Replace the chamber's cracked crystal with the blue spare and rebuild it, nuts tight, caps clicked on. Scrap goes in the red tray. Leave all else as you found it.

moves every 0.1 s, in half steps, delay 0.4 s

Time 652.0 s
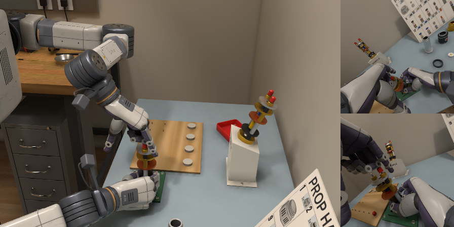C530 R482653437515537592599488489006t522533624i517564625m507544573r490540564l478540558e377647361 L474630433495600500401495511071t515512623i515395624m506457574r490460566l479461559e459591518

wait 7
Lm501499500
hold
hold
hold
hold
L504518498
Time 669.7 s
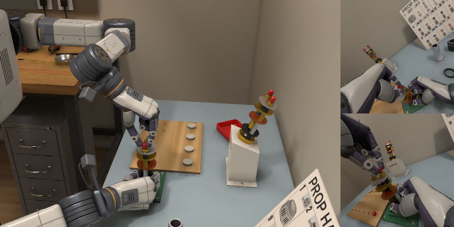C530 R482653437515536592599488489007t522532624i517564625m507544573r490540564l478540558e377647361 L482625434507600499401507511001t515465624i516443626m507455563r490457556l478458551e459587520

Lt500503500m500501504r500501504l500501502
Li500496499m500501508r500502507l501502506
Lm500500504l500501504
L505496497501500506500i500501500m500499504r500500504
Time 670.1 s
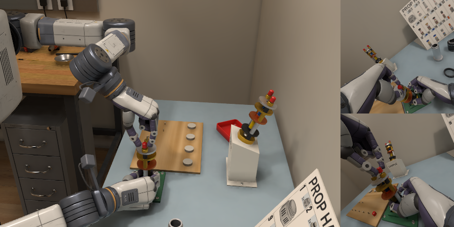C530 R482653437515536592599488489007t522532624i517564625m507544573r490540564l478540558e377647361 L482625434507600499401507511008t515470624i515439626m507455563r490458557l478458551e459587520

L506488499503500510500m500500502r500500502l500500502
L506472499502500508500m499500502r500500502
L504464503500500504500m499500502l500500502
L503460514m500500502r500500502
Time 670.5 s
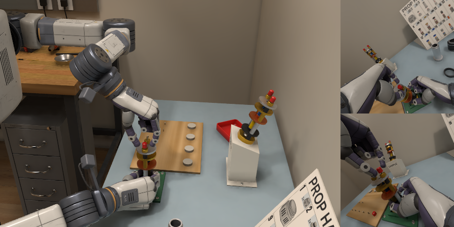C530 R482653437515536592599488489007t522532624i517564625m507544573r490540564l478540558e377647361 L482625434506600499401506511011t515472624i515434625m507456570r490459563l478460557e459587520

L499468530m500500502l500500501
L497484547
L492504560
L492530573e503514572
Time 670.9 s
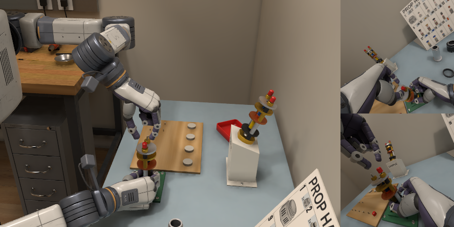C530 R482653437515536592599488489007t522532624i517564625m507544573r490540564l478540558e377647361 L482618435502600500401502511011t515471624i515435625m506456573r490459565l478461559e459584520

L492552581
L491576579
L491594570
L496602554
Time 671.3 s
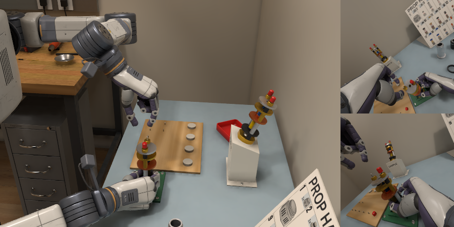C530 R482653437515536592599488489007t522532624i517564625m507544573r490540564l478540558e377647361 L480617446502600499401503511011t515471624i515435625m506456574r490459566l478460559e460585532

L497604538e488550542
L500594522
L501580511
L502564504
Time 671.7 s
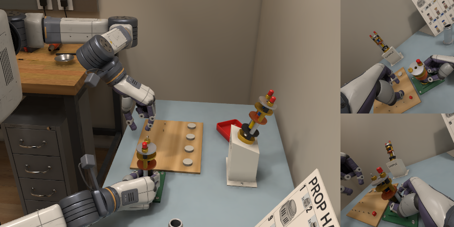C530 R482653437515536592599488489007t522532624i517564625m507544573r490540564l478540558e377647361 L478634460502600499401502511011t515471624i515435625m506456574r490459566l478460559e459595546

L503548501
L504530500
L504520500
hold
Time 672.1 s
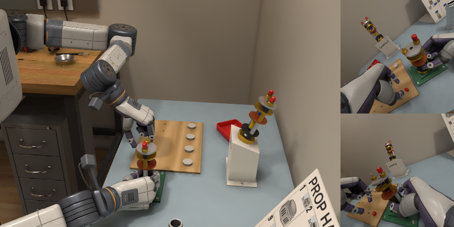C530 R482653437515536592599488489007t522532624i517564625m507544573r490540564l478540558e377647361 L477650464502600499401502511011t515471624i515435625m506456574r490459566l478460559e457603550

L504508498
hold
L504504498
hold
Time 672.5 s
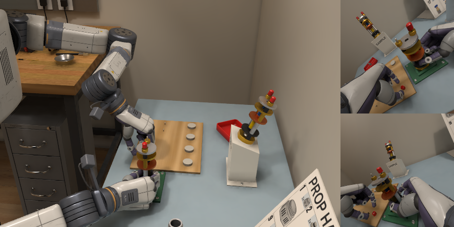C530 R482653437515536592599488489007t522532624i517564625m507544573r490540564l478540558e377647361 L477654464502600499401502511011t515471624i515435625m506456574r490459566l478460559e456605551

hold
L504506498
L503512496
L503518496
L504518498
L504516498
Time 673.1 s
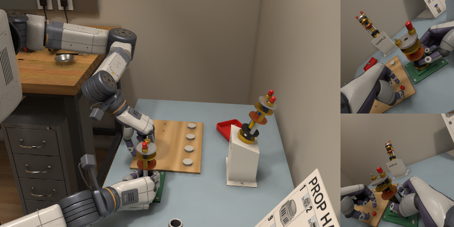C530 R482653437515536592599488489007t522532624i517564625m507544573r490540564l478540558e377647361 L477655464502600499401502511011t515471624i515435625m506456574r490459566l478460559e456606550

L504510498e502496499
L504506498
hold
hold
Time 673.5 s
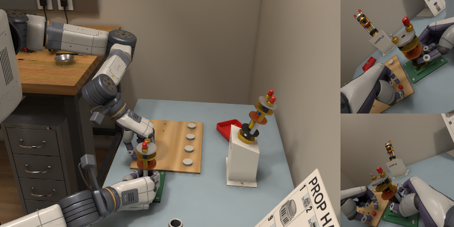C530 R482653437515536592599488489007t522532624i517564625m507544573r490540564l478540558e377647361 L477658463502600500401502511011t515471624i515435625m506456574r490459566l478460559e456607550

Lt499495500i500504500
hold
Lt500495500i500504500
Lt500496500i500504500
Lt500496500i500504500
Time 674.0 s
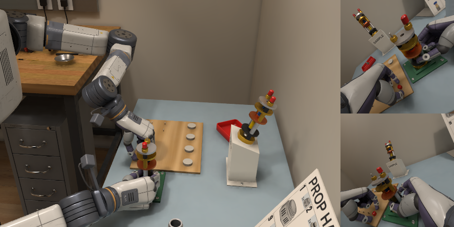C530 R482653437515536592599488489007t522532624i517564625m507544573r490540564l478540558e377647361 L477658463502600499401502511011t515471624i515435625m506456574r490459566l478460559e456606550

Lt500496500i500505500
Lt500501500i500503500
Lt501495498i501505498r500500499
Lt501490497i501509497m500500497r500500497l501500498
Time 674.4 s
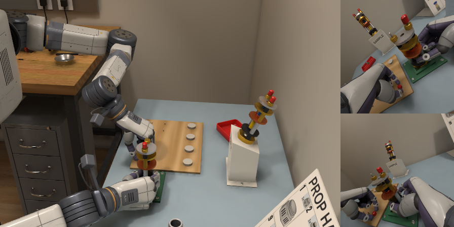C530 R482653437515536592599488489007t522532624i517564625m507544573r490540564l478540558e377647361 L477658463502600499401502511003t515466624i516440625m506456574r490459566l478460559e456606550

Lt502485495i502511495
Li502511496m500500497r500500497l501500497
Li502512496m500500497r500500497
Lt501487496m500500497l500500498
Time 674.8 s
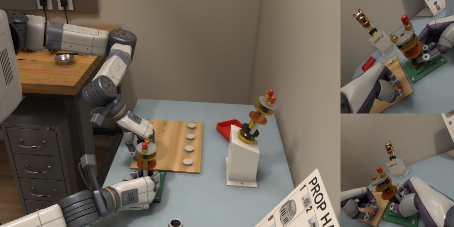C530 R482653437515536592599488489007t522532624i517564625m507544573r490540564l478540558e377647361 L477658463502600499401502511001t515465624i516442625m506456574r490459566l478460559e456606550

Lm500500497r499500497l500500498
hold
Lm500500497r500500497l500499498
L503496501
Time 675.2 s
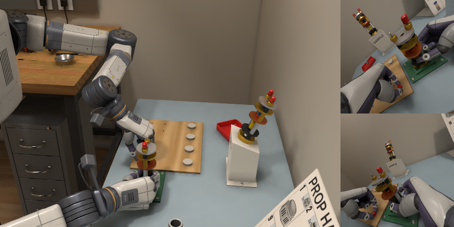C530 R482653437515536592599488489007t522532624i517564625m507544573r490540564l478540558e377647361 L477658463502600500401502511000t515464624i516442625m506456571r491459563l479460556e456606550

L503490501m500500497r500499497l500499498
L504478498
L504468498m500500497l500499498
L505454497
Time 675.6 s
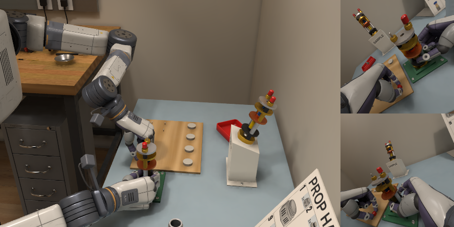C530 R482653437515536592599488489007t522532624i517564625m507544573r490540564l478540558e377647361 L477658463502600499401502511000t515464624i516442625m506456567r490460559l479460554e456606550

L505446497m500499498r500499499
L506434490
L509424482e511452481
L512412471
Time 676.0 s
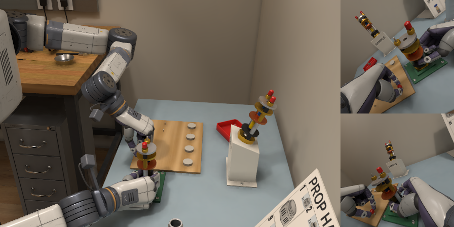C530 R482653437515536592599488489007t522532624i517564625m507544573r490540564l478540558e377647361 L477653463502600499401502511000t515464624i516442625m506456564r490459557l478459552e457603550

L517406462
L518412451
L520426447
L520446447
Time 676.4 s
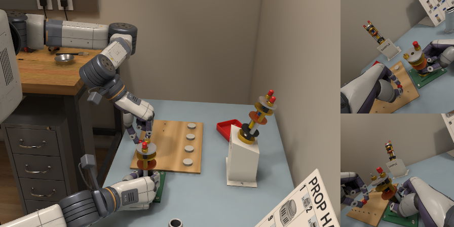C530 R482653437515536592599488489007t522532624i517564625m507544573r490540564l478540558e377647361 L477638461502600499401502511000t515464624i516442625m506455563r490458556l478458551e459595547

L520464452
L519486459
L516500465
L511518478
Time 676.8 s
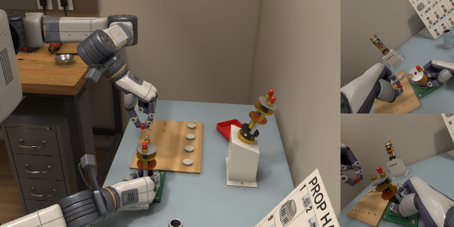C530 R482653437515536592599488489007t522532624i517564625m507544573r490540564l478540558e377647361 L480621452502600500401502511000t515464624i516442625m506455563r490458556l478458551e460587536

L507526487e500506491
L505524497e500504500
L505516497
L504510500
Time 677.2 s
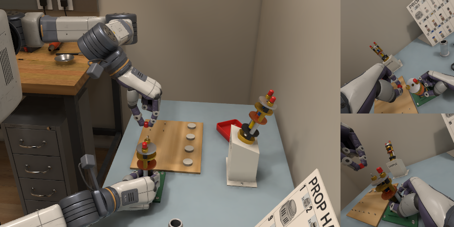C530 R482653437515536592599488489007t522532624i517564625m507544573r490540564l478540558e377647361 L483618444502600500401502511000t515464624i516442625m506455563r490458556l478458551e460586529

hold
L504504500
hold
hold
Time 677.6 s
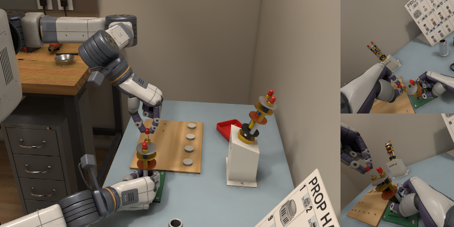C530 R482653437515536592599488489007t522532624i517564625m507544573r490540564l478540558e377647361 L483622443502600500401502511000t515464624i516442625m506455563r490458556l478458551e460587529

hold
hold
L504504498
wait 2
L504504500
L504506498
L504508498
L503510496
L504512498
L504512498
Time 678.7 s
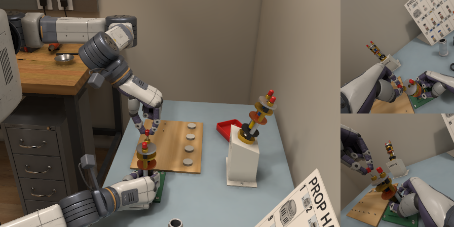C530 R482653437515536592599488489007t522532624i517564625m507544573r490540564l478540558e377647361 L483622443502600500401502511000t515464624i516442625m506455563r490458556l478458551e460587529

L504512500
L506512499
Lt502488496i502513495r500499499
L504506498
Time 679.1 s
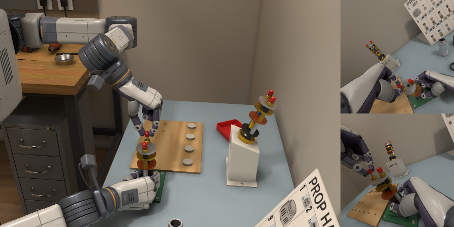C530 R482653437515536592599488489007t522532624i517564625m507544573r490540564l478540558e377647361 L483624443502600500401502511000t515464624i516442625m506455563r490458556l478458551e460588529

hold
hold
Lt501494498i501506498
Lt499500500i500500501
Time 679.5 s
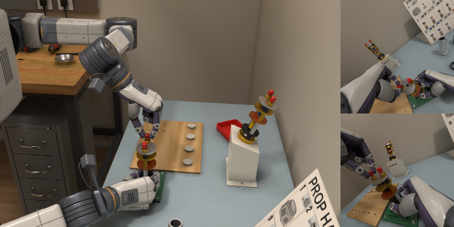C530 R482653437515536592599488489007t522532624i517564625m507544573r490540564l478540558e377647361 L483625443502600499401502511000t515464624i516442625m506455563r490457556l478458551e460589529

Lt500502500i500498500
Lt500504500i499496500
Lt500506500i499494499m500500502r500501502l500501501
Lt500506500m500503504r500502506l501503503
Li500497500m500501505r500501504l501502505
